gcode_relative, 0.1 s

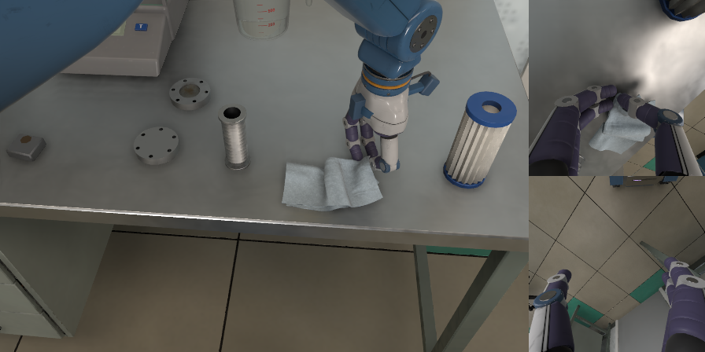R 659 -225 91, 0 0 -100, 0 100 0, 126, tips 0 -75 146, 12 74 147, -12 74 147. L 659 261 18, 1 2 -100, -32 -95 -2, 2, tips 0 9 139, 12 -8 142, -12 -12 143. Camera 252 -32 565, 38 52 -77, 78 -63 -4

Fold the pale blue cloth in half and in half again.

T2 G91 G1 X0.6 Y0.4 Z12.9 A0.0 B0.0 C0.0 S9.3
T2 M100 (thumb) 0.0 1.2 1.4
T2 M100 (index) 0.0 -0.9 1.3
T2 M100 (middle) 0.0 0.0 1.7
